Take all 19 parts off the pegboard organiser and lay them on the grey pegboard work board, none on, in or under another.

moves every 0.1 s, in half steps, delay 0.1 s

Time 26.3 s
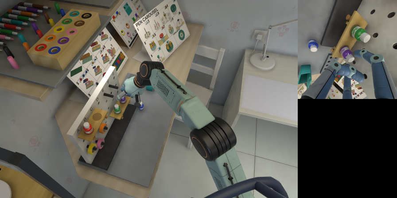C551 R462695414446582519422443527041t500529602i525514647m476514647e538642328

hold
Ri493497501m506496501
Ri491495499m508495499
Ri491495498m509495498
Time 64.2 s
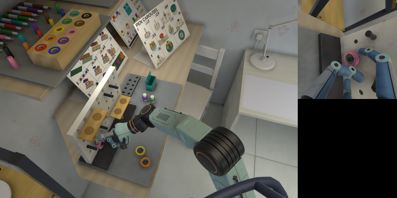C551 R440711360417550476450450570057t500529602i535521647m465520647e539636316

hold
hold
Ri491494499m509495499
Ri494496502m507497502
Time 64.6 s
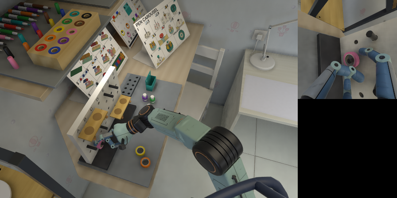C551 R440711359417550476450449570057t500529602i535521647m465520647e538636316

Ri494496502m506497502
Ri494496501m507496501
Ri491495500m509495500
Ri491495499m509494499
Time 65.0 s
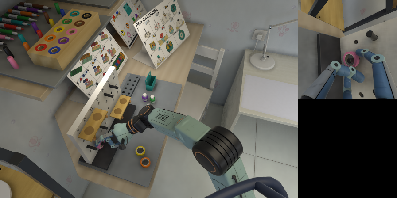C551 R440711359417550476450449570046t500529602i528516649m472516649e538636316

Ri490495499m510495499
Ri488495498m511495498
Rm511497498
hold
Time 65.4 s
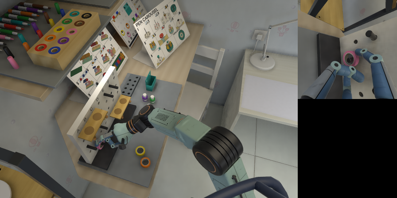C551 R440711360417550476450449570043t500529602i528515650m474513650e538636316

R499502497
hold
hold
R499496497
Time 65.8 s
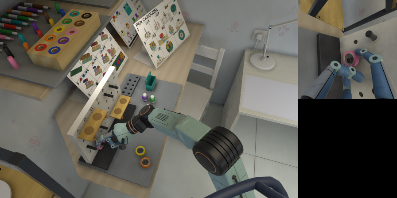C551 R440711360416550476450449570043t500529602i528515650m474513650e538636316

R503490497
R520492493
R541496489
R563496485502498496500
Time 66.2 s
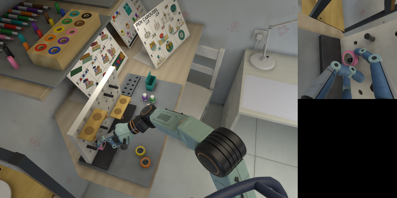C551 R443709358417550476450449570042t500529602i527512650m474512650e540635314

R573494487502496490500
R560490506506492481500
R541488526510490472500
R532486537510488465500
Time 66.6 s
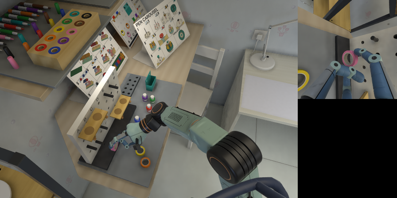C551 R457708358423559475442453566042t500529602i527512650m474512650e546631309

R530484538510488465500
R528486537510488465500
R529488536510488465500
R527492535511488468500
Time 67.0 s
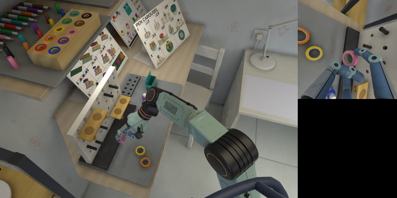C551 R465705366444578474426466558042t500529602i527512650m474512650e545632311

R527498535511488468500
R527502535510488465500
R527504535510488465500
R527508535511488468500
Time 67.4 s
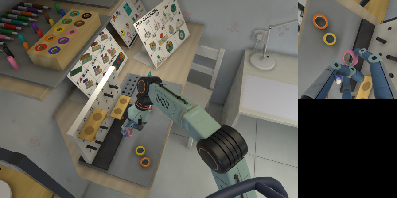C551 R472705373467592477415482549042t500529602i527512650m474512650e541635317

R529512536512488466500
R529516536512488466500
R527520535509488467500
R527522535509488467500
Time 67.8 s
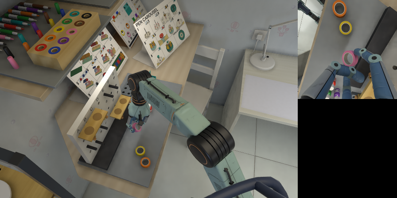C551 R479708381493598482408501540042t500529602i527512650m474512650e536641323

R526522532511488468500
R526526530511488468500
R523530529510490472500
R514536519506494481500
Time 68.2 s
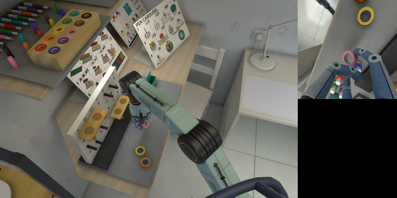C551 R486713389519598490408521533042t500529602i527512650m474512650e530647328

R505538504
R503534499
R500528500
R500516500
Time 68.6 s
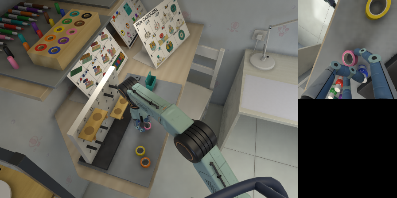C551 R487721390524597491409526532042t500529602i527512650m474512650e527650330

hold
hold
R500500500i508505500m492505500
Ri510506500m490506500
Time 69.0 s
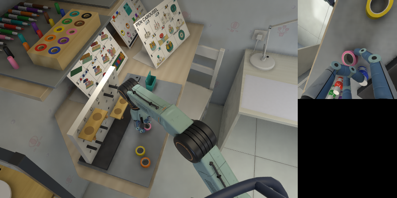C551 R487722390524597492409526532042t500529602i527512650m473512650e527650330

hold
Ri507504499m493504499
Ri501502498m499502498
Ri499502498
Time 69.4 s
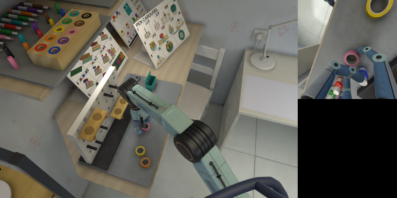C551 R487722390524597492409526532057t500529602i537518650m464518650e527650330

Ri497501498m502501498
Ri498501498m501501498
hold
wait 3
R500482500
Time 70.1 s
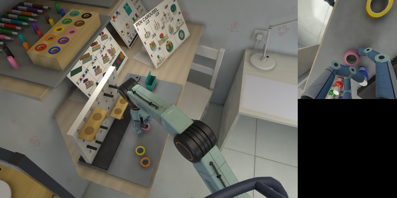C551 R487722390524597492409526532056t500529602i534520647m466520647e527650330

R500462500501500503500
R501454503505500513500
R503456508508500523500
R504462510509500530500
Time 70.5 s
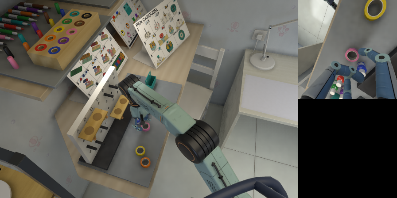C551 R487716391520598493408521532056t500529602i534520647m466520647e529647328

R499466513510500532500
R489470515510500532500
R477470519510500532500
R465470522510500532500
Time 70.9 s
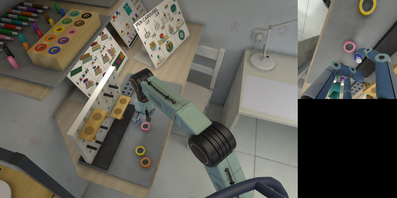C551 R486708394497600501406497533056t500529602i534520647m466520647e537640322

R457470525510500532500
R450472527510500532500
R450474527509500530500
R459480522508500523500
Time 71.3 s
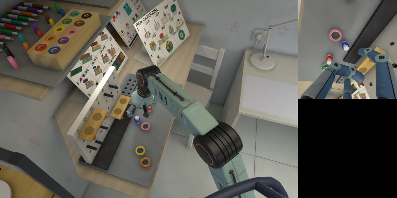C551 R476702399473596509409472531056t500529602i534520647m466520647e540638321

R472488515506502518500
R484494506
R495498502
hold
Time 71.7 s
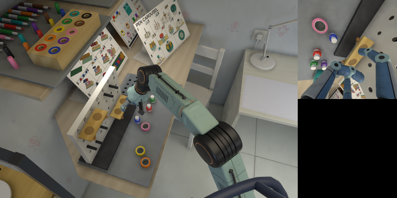C551 R469698403462591514414459530056t500529602i534520647m466520647e540638322

hold
Ri511506500m489506500
Ri515508501m485508501
Ri515508500m485509500
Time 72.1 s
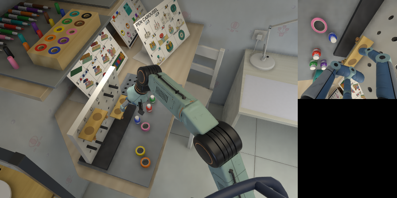C551 R469698403461591514414459530062t500529602i538522647m461522647e540638322

Ri515509499m485509499
Ri515509498m485509498
Ri514509497m486508497
Ri511507498m489507498
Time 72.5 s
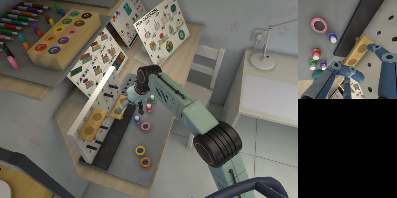C551 R469698403461591514414459530091t500529602i557533646m443533646e540638322

Ri509505498m491505498
Rm494504499
Rt500499498i506503499m494503499
Rt500498498i505503499m495503499
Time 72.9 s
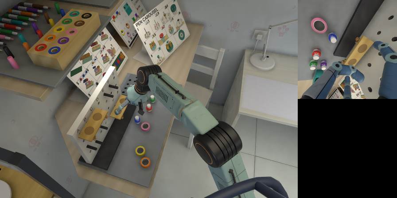C551 R469698403461591514414459530107t500529602i567539644m432539644e540638322

Ri505503499m495503499
R500502500t500499497i505503499m495503499
R495512502i505503499m495503499
R490524502i504503499m495503499
R488534504i505503498m495503498
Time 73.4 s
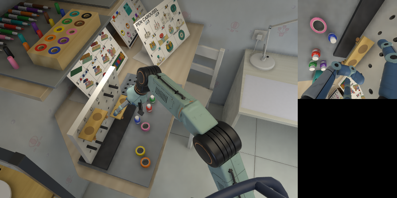C551 R468700403461591514414459530118t500527598i576544643m424544643e539638322

R487534505i505503498m494503497
R487532505t500500501i505503498
R490528504i504502498m497502498
R495516502t500501502
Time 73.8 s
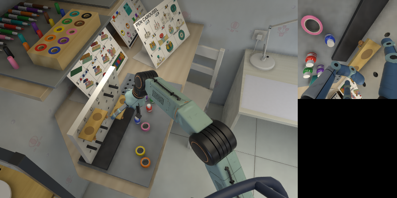C551 R466707405462591514414459530128t500527598i582547640m418547640e537640324

Rt500501502
Rt500501504
hold
Rt500500502i494497504m505497504
Ri490494505m511494505
Ri486492508m514492508
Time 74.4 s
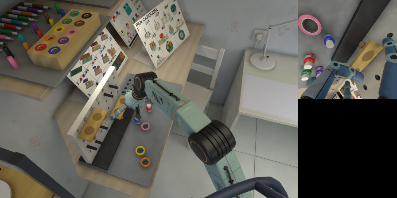C551 R465709405461591514414459530129t500528603i582548640m418548640e537641325

Rt500500502i488493506m512493506
Rt500501503i487492505m514491505
Rt500500501i485492506m515492506
R500502500t500499497
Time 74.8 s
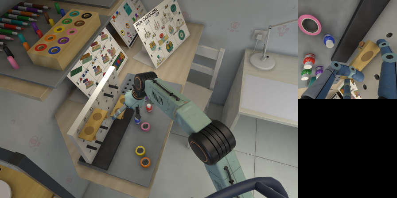C551 R465708405461591514414459530116t500529605i574542645m426541645e537641324

Rt500498498i485496505m514497504
Rt500499498m514497504
Rt500499498
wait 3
R500494500
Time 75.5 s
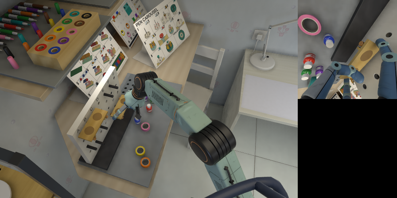C551 R465708405461591514414459530113t500527601i574540645m427539645e537641324

R505486498
R523488492
R543494485
R565496479
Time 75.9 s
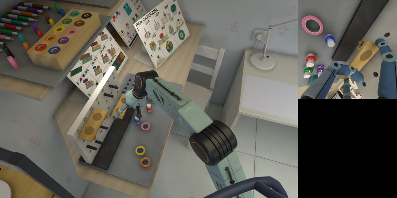C551 R467706404461591514414459530113t500527601i574539646m427539645e538640323

R578500478
R586506490
R592512508
R588522532
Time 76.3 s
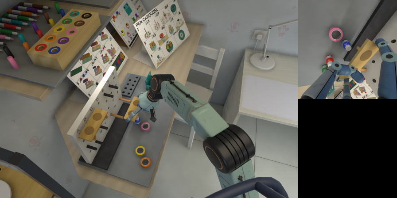C551 R484707400461591514414459530113t500527601i574539646m427539645e546633315

R587528551499500497500
R586532559
R588532560
R584530559501500498500
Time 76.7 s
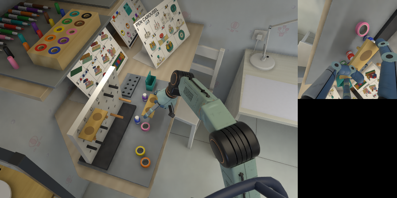C551 R503712409462591513414459530113t500527601i574539646m427539645e549634320

R580532557
R559544542
R539552527501500498500
R517546511
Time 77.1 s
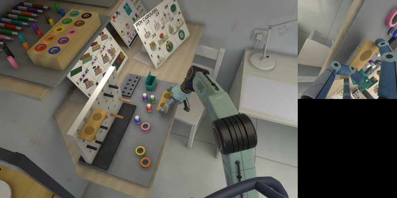C551 R520720420462592513414460530113t500527601i574539646m427539645e553638330

R506534502
R501516498
hold
hold
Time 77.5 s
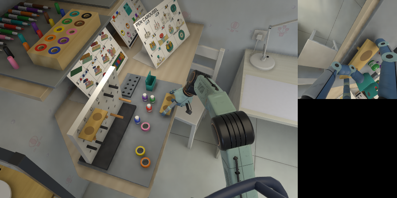C551 R523728422462592513413460530113t500527601i574539646m427539645e553640333

Rt500500497i512507493m487508492
Ri514508492m486508492
Ri514508491m486508491
Ri508506494m492506494
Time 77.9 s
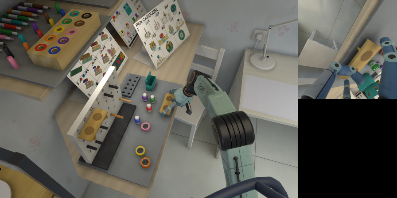C551 R523728422462592513413460530129t500527598i584545640m416545640e553640333

Ri500502499m500502499
Rt500500501i497500502m503500502
Rt500501502i496499502m504499503
Rt500501504i497499502
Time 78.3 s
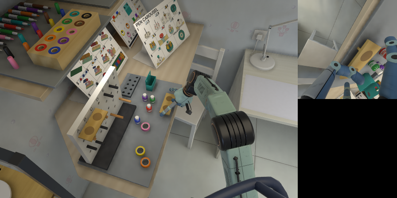C551 R523728422463592513413460530133t500527598i586548638m414548638e553640333

Rt500501504i498500501m502500501
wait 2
R498480499
R495460496
R480444481t500500502
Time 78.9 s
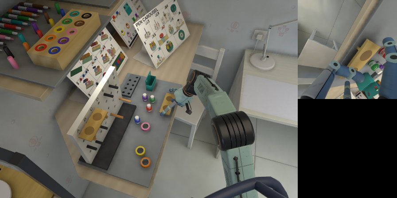C551 R522726422463592513413460530131t500529602i583548639m417548639e553639332

R463436463t500500504
R451432451t500500505
R444436447t500500504
R441436443t500500503
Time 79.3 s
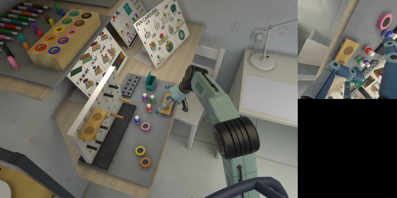C551 R515713415463592514413460530131t500528606i583548639m417548639e552635323

R441436443
R443436444
R443440444
R441440443499500502500
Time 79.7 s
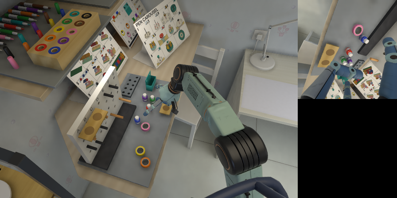C551 R502699402463592514413460530131t500528609i583548639m417548639e551630312

R439440442
R440442441
R438446440
R438450440
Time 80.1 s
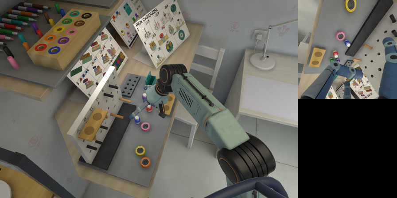C551 R489685390463592514413460530131t500528609i583548639m417548639e552628304

R437450439
R435452436
R434456436499498502500
R435460436
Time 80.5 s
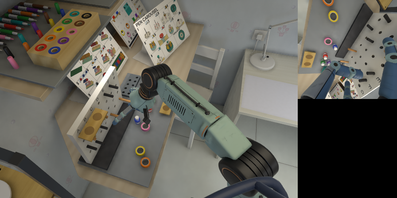C551 R475674376463592514414460530131t500528609i583548639m417548639e551627300

R434458436
R434460434499500502500
R437470439
R445500460
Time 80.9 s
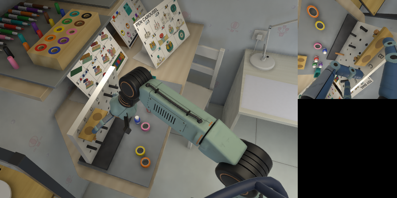C551 R460665362462591514414459530131t500528609i583548639m417548639e549628300

R455530483
R468538498
R482534501
R493518501
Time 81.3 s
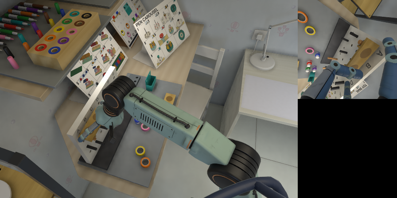C551 R449669357462591514414459530131t500528609i583548639m417548639e544630302

R499506502
hold
hold
Ri495497503m506497504
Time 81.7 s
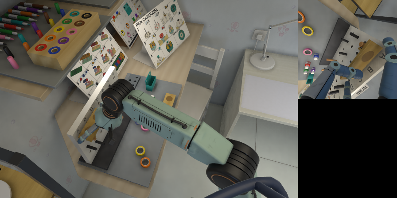C551 R449671357461591514414459530131t500528609i583548639m417548639e544630302

Ri491495505m511494506
Ri486492508m514492508
Ri487493506m512493506
Ri488493505m511494504
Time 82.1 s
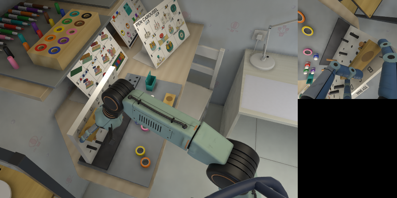C551 R449671357461591514414459530118t500528609i575543644m426543645e544630302

R500500500t500500496i485492506m514493505
Rt500499495
Rt500499497i486495505m513496504
Rt500499497i486496505m513497504
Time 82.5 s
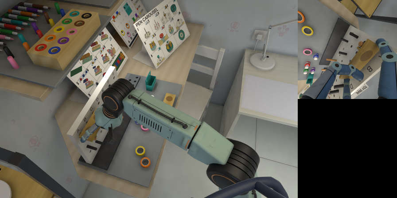C551 R449671357461591514414459530114t500528605i574540645m427539645e544630302

Rt500500496
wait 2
R500494500
R505486498
R522488494
